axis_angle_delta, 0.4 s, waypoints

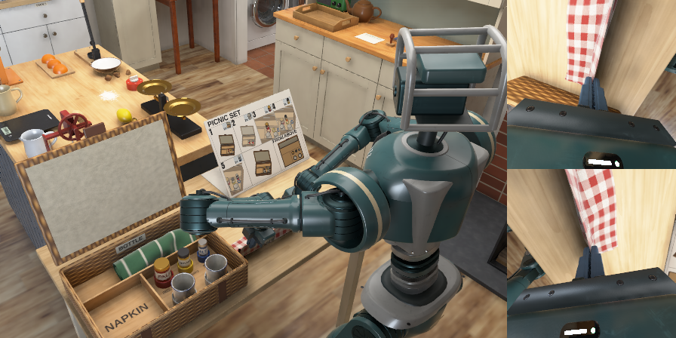R 397 26 61, 30 0 -95, 95 -3 30, 2. L 397 194 61, 30 0 -95, -95 0 -30, 2. Base. Camera -393 827 1102, 63 -50 -60, -62 -78 1

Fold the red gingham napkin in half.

right position: -3.5 -0.1 -2.9; rotation: -0.04 -1.00 0.00 6.9; gripper: 0.0
left position: -3.6 -0.1 -3.0; rotation: 0.07 -0.99 -0.07 7.0; gripper: 0.1
base: 0.0 0.0 0.0
